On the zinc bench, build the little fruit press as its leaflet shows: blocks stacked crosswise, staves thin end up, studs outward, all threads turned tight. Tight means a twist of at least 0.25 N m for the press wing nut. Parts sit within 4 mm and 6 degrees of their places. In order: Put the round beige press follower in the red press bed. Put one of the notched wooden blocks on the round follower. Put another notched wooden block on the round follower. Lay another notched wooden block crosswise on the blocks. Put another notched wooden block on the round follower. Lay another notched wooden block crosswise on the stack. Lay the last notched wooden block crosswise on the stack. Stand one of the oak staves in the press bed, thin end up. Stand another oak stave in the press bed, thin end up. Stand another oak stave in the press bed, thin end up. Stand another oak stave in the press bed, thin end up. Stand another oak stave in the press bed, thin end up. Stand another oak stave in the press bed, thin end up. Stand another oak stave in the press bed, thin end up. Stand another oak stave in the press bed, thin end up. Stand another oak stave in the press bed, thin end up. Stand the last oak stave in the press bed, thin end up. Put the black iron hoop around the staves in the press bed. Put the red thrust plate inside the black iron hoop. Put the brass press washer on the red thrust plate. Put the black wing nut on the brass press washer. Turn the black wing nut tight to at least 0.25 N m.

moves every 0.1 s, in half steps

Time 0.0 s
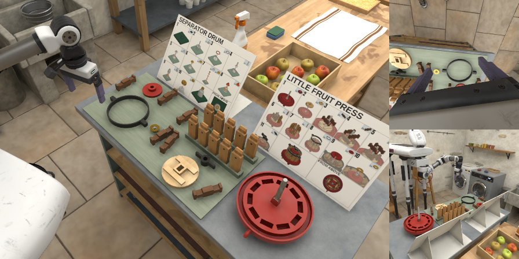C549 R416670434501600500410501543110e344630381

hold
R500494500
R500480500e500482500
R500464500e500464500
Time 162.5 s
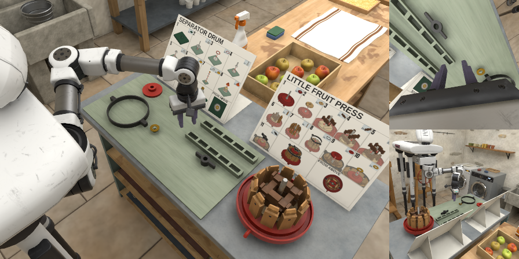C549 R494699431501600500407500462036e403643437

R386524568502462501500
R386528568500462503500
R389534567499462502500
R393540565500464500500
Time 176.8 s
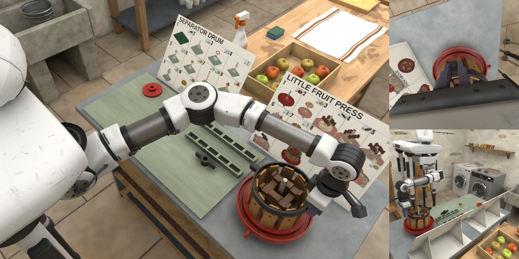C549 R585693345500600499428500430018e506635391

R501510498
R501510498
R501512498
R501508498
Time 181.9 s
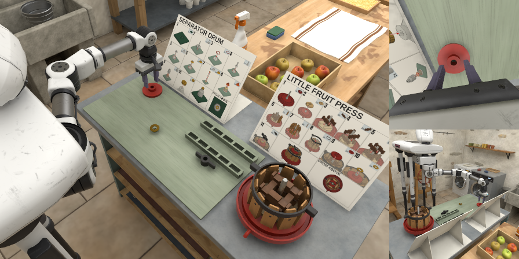C549 R456719507500600500430500429046e399655437

hold
hold
hold
R502516501
R502532501
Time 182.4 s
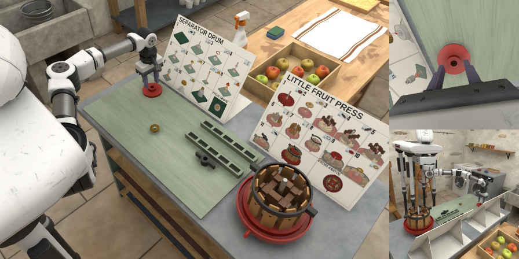C549 R456721507500600500430500429046e399655437

R502536501
R502528501
R500516500
R500506500
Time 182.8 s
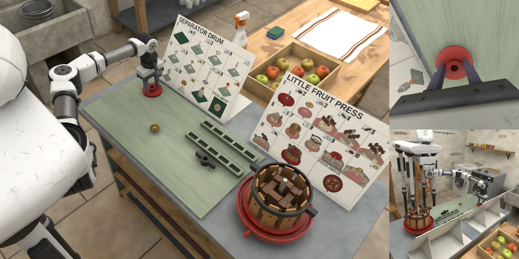C549 R457726507500600500430500429046e400658437

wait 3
R500500500500500500460
R500500500500500500460
R500500500500500500460
R500500500500500500460
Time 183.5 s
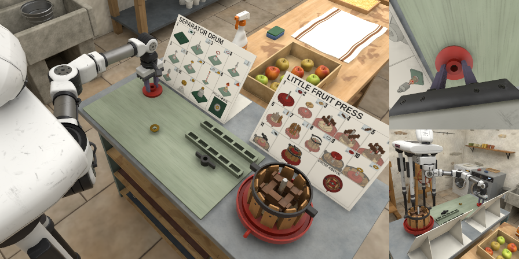C549 R457726507500600500430500429035e400659437

hold
hold
R502484497
R506458492
R522434474
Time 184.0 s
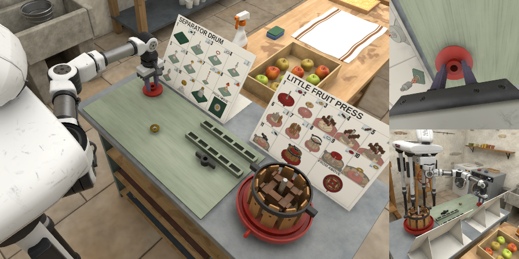C549 R457723507500600500430500429034e400657437

R545420441
R566426417
R575438404
R580450397500502500500
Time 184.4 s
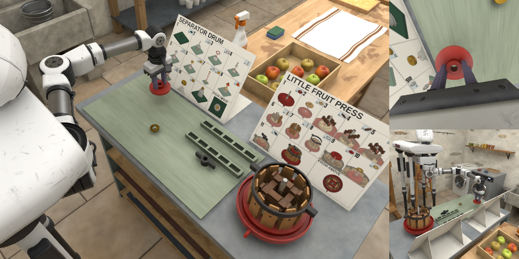C549 R469709491500600500430500429034e397648436

R579456395
R582460394
R583462392
R583466392
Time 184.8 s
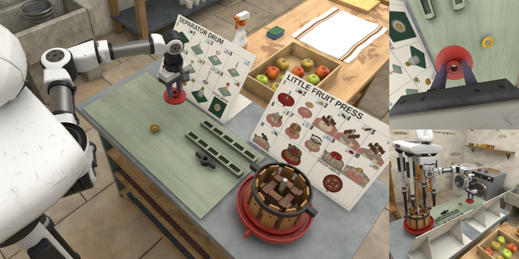C549 R486701469500600500429500430034e401643436

R582466394
R582466394e556486511
R582466394e569484511
R583466392
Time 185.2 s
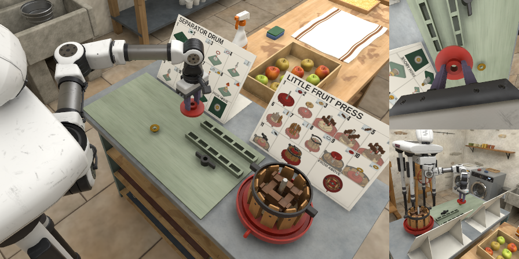C549 R504694446500600500429500430034e413639438

R582466394
R582466394
R581466396500502500500
R582466394
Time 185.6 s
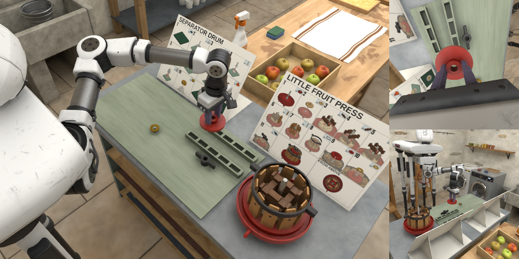C549 R521688423500600500429500430034e432633438

R581466396
R582466394
R581466396
R582466394
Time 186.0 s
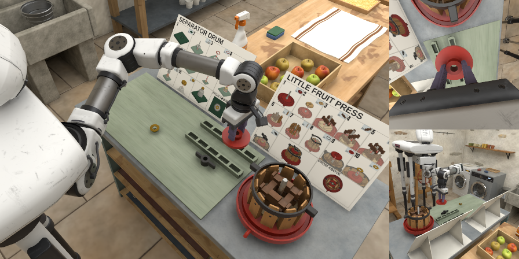C549 R538681401499600500428499430034e454628433

R582468394
R582468394
R582470394500502497500
R578476401
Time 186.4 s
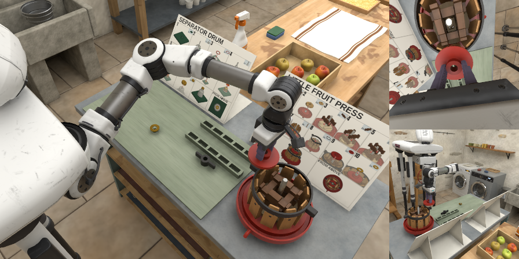C549 R556675378500600500428499430034e476625421

R572484409
R554498433
R529516464
R509522491
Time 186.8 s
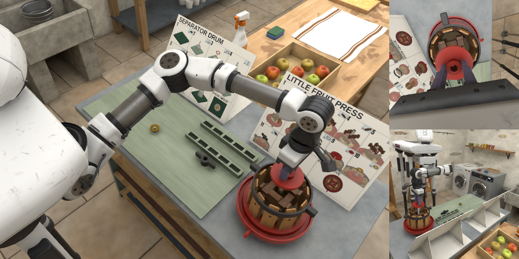C549 R567675363500600500428500431034e489625409

R500512500
hold
hold
hold
hold
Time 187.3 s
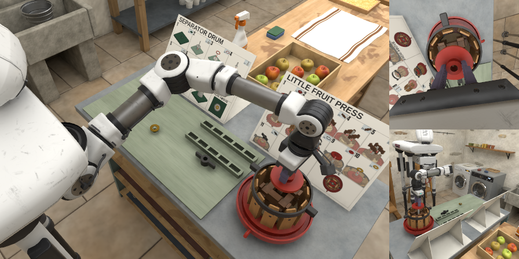C549 R567677363500600500428500431034e489626410

R499502502
R499508502497500500500
R499514502
R499516502
